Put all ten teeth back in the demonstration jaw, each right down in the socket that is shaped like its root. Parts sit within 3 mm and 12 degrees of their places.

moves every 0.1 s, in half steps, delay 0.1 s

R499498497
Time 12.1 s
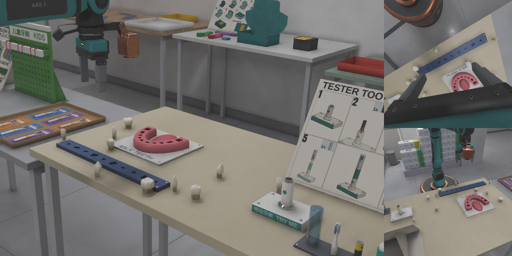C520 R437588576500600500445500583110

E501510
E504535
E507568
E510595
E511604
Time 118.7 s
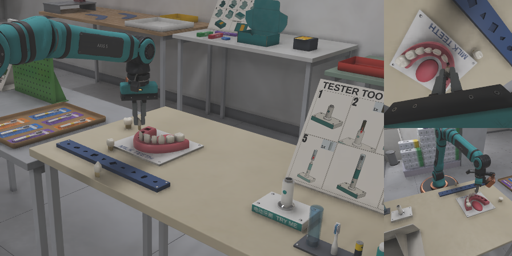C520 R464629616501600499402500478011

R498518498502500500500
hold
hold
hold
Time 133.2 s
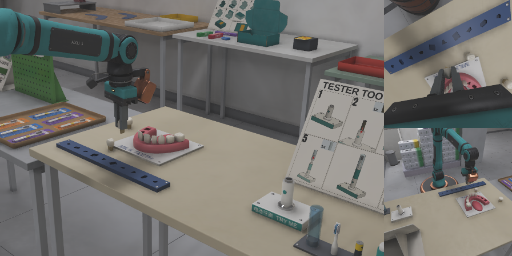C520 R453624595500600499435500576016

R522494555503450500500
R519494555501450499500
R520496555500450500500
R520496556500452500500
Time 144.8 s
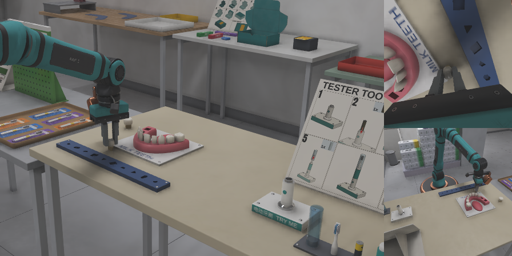C520 R442643608500600500417500444021

R498498499500500500496
hold
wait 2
R499484497
R499470497
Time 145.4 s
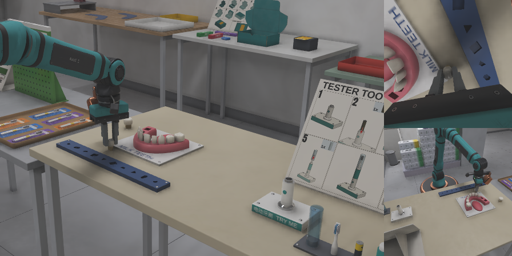C520 R442643608500600500417500444021

R501450498
R503434499500502500500
R508422503500508500500
R513416509500516500500
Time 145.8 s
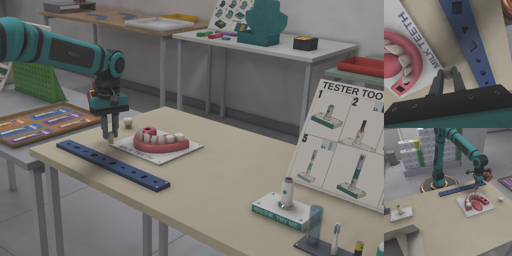C520 R442636609500600500417500445021

R522424517500526500500
R530440523500534500500
R537462528500542500500
R541480530500546500500
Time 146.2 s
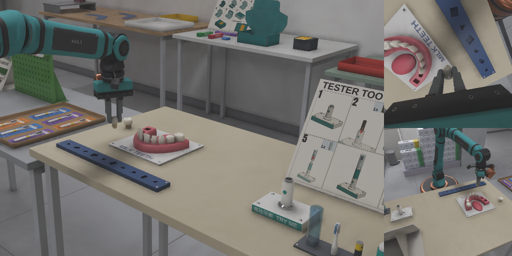C520 R446625612500600500409500458021

R543490532501548498500
R545494535501550498500
R546496536501550498500
R546496534500550500500
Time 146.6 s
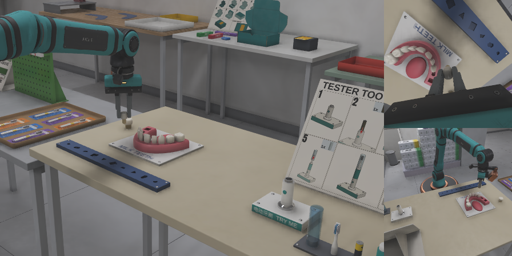C520 R453623617500600500401500483021

R544496532500548500500
R544496531500548500500
R540496532500544498500
R538498529502542498500
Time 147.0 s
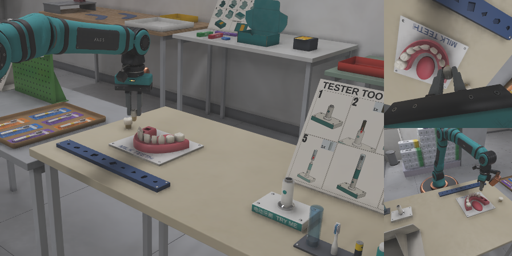C520 R460623623500600499401500511021

R529508522502532500500
R521520514502524500500
R512532507500514500500
R507538502
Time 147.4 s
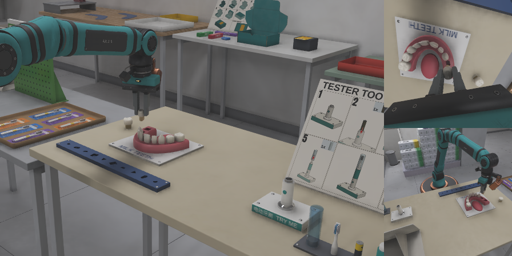C520 R465625627500600500404500529021

R502536499
R499530498
R499518498
hold
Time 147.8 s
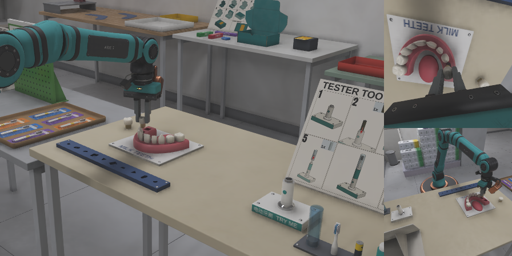C520 R465631627500600499405501530021

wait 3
R499498496
R497500497500498500500
R497502499
R497504499
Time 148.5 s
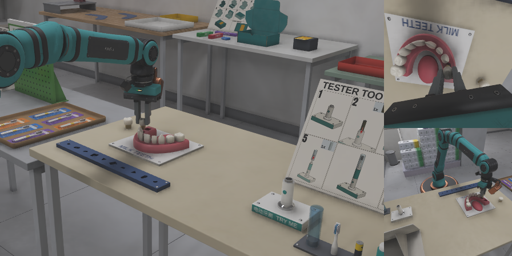C520 R465632627500600499405501530021

R497506499
R499506496
R499506496
R499506498
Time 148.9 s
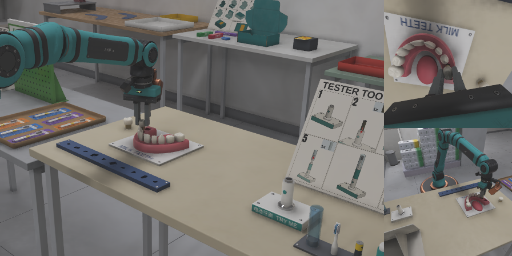C520 R465634627500600499404501529021

R499506498
R499506498
R499506498
R499506498
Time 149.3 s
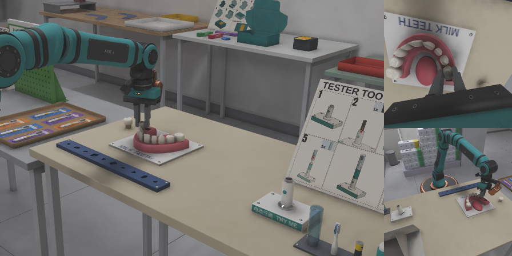C520 R465635627500600499404501529021

R499506498
R499504498
R499504498
R501504498
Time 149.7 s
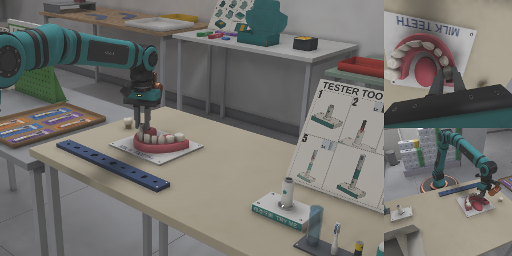C520 R465637627500600499404501529021

R501506498
R501506498
R499506498
R499506498
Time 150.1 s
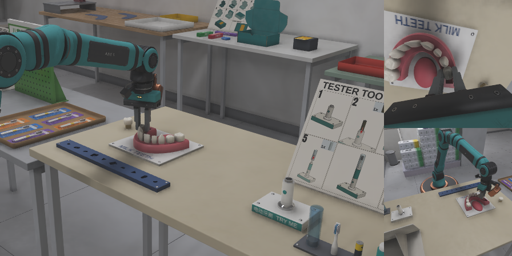C520 R465638627500600499404501529021

R499506498
R499506498
hold
R499496498
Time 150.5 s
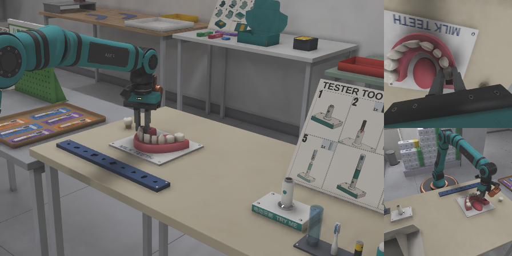C520 R465639627500600500404501529021

hold
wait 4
R499498498
R499498498500500500514
R499498498500500500509
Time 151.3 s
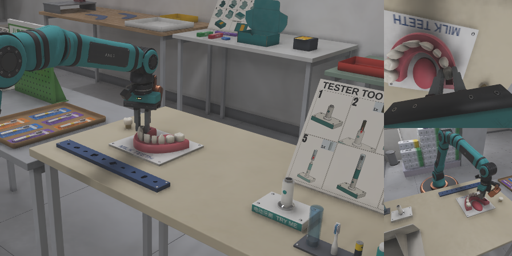C520 R465639628500600499404501529021

hold
hold
R501494498
R501486498
R499474498
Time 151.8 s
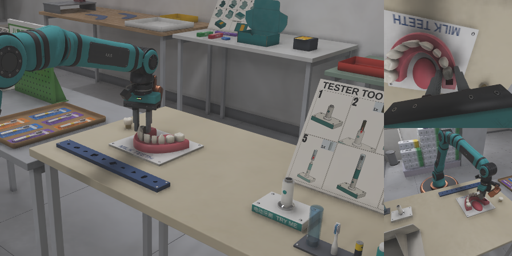C520 R465639628500600499404501529030

R499460496
R499448496
R501448496
R499456496
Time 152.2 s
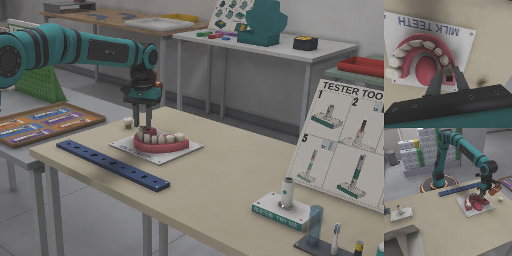C520 R465634628500600499404501529030

R499472498
hold
hold
hold
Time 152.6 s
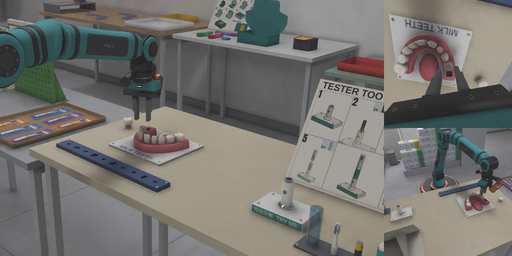C520 R465629627500600499404501529030

R497494503500496500500
R493494511500492500505
R485492526502484499500
R477492542502476499511
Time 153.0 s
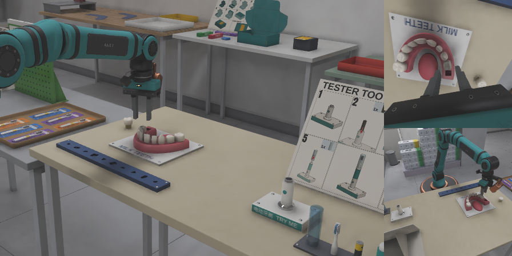C520 R464629629500600499404501527035

R466490559502466499500
R459490573500460500506
R455494579500456500500
R456496584500454500500
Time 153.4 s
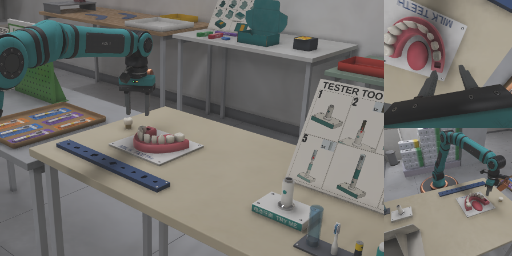C520 R459627638501600500400501509052

R455496583500454500500
R457498582502456500500
R461504571502460502500
R468510558502466502500
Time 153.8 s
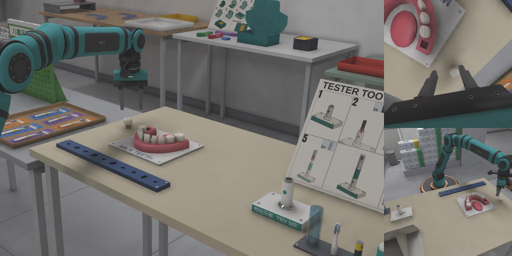C520 R452628652501600500401501484052

R476524540500476502500
R486536523500486500500
R493548509
R496552501
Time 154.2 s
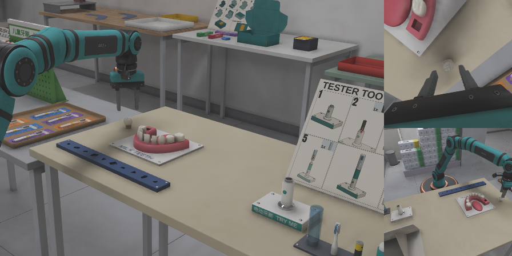C520 R449632659500600500404500471052

R496550499
R496546499
R498538499
R501526498
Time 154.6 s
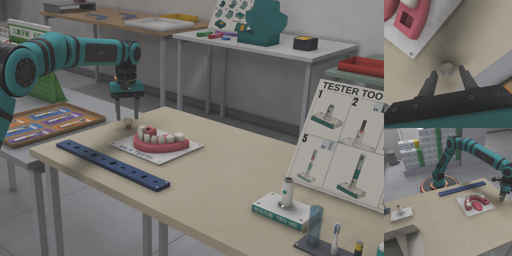C520 R448641659500600500405500470052

hold
hold
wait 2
R501498498502498501496
R503498499
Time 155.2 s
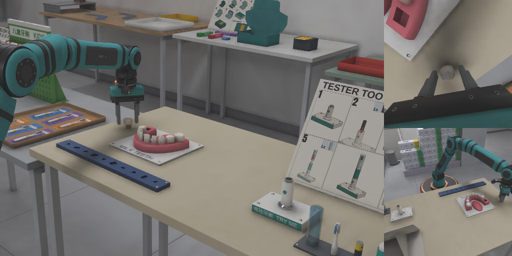C520 R448643659500600500405500470052

hold
R503496499500500500496
R501496498
R501496498500500500496
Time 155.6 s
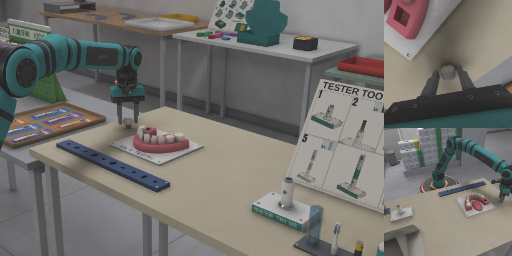C520 R449644659500600500405500469044

hold
R499496497500500500496
hold
R499498497500500500496
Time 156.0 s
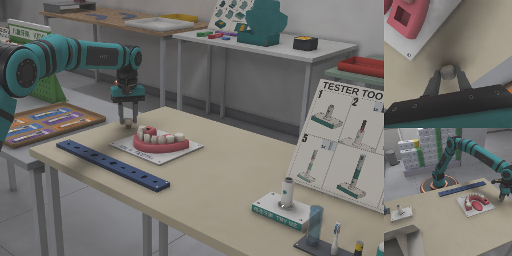C520 R449644659500600500405500470036

hold
R499498497500500500496
hold
R501496498500500500496
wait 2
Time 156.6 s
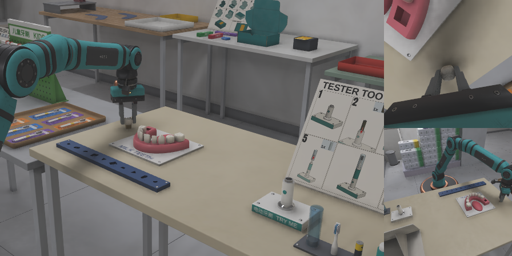C520 R449644659500600500405500470031

hold
R499486497
R499472497
R499450496
R502434492500504500500
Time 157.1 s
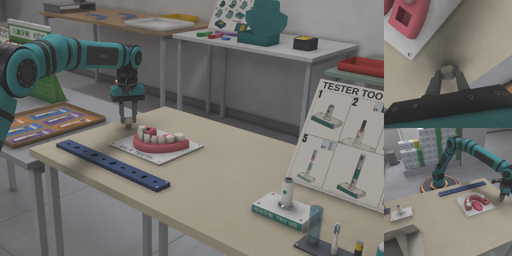C520 R449642659500600500405500470031

R509424486500510500500
R515422480500518500500
R524434470500528500500
R529450460500536500500
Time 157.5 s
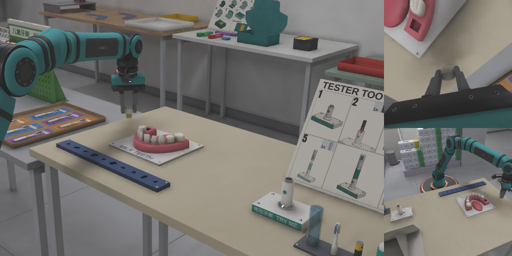C520 R450632658500600500404500474031

R535470455500542500500
R535482451500546500500
R536490448500546498500
R537494446500546498500
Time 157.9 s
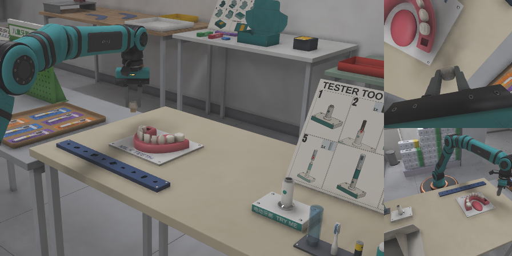C520 R455626652500600500400500495031

R537496445500546500500
R538498447500548500500
R537498448500548500500
R534500452500546500500
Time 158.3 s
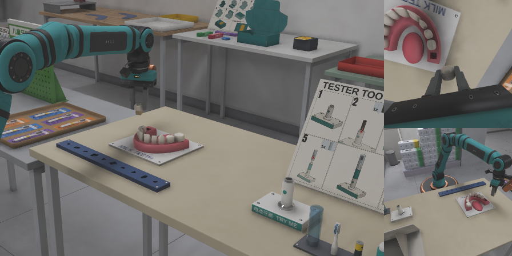C520 R461625644500600500402500521031

R529500458500540500500
R527500463500534500500
R519504472502524499500
R511512481
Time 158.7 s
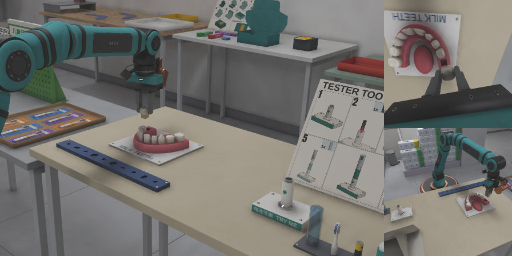C520 R466626637500600500410500544031

R506522490500506500500
R502528495
R501526497500502500500
R499520498
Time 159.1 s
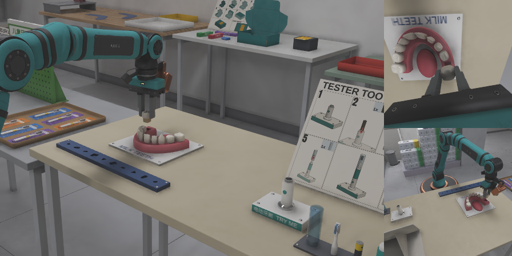C520 R468629635500600500413500549031

R501510497
R501504497
hold
hold
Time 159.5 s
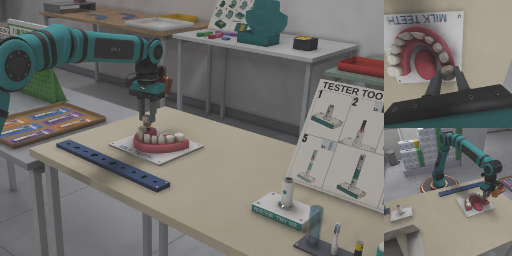C520 R468632635500600500413500550031

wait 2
R499498498
R500502500497500499500
R500504500
R500506500
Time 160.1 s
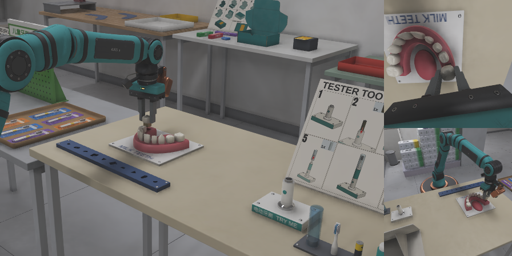C520 R468633635500600500413500550031

R499504498
R499504498
R499504498
R501504497
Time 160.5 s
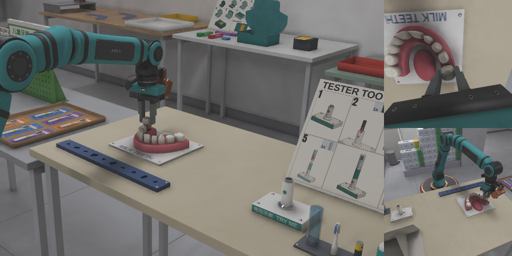C520 R468634635500600499413501550031

R501504497
R500504496
R498506497
R499506498
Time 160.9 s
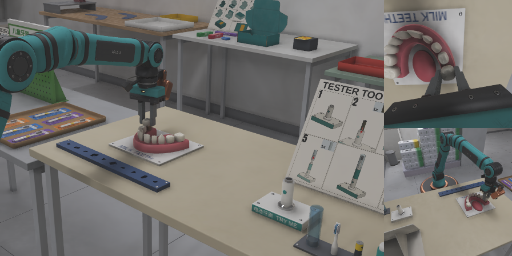C520 R468636635500600499413501550031

R499504498
R501504497
R501504497
R499506498
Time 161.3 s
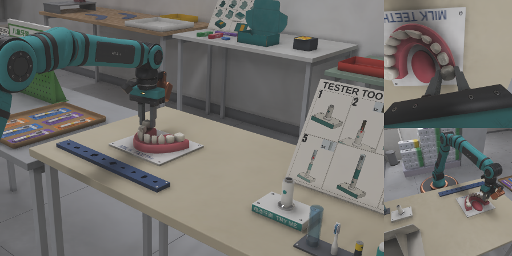C520 R468637635500600499413501550031

R499506498
R499506498
R501506497
R501506497
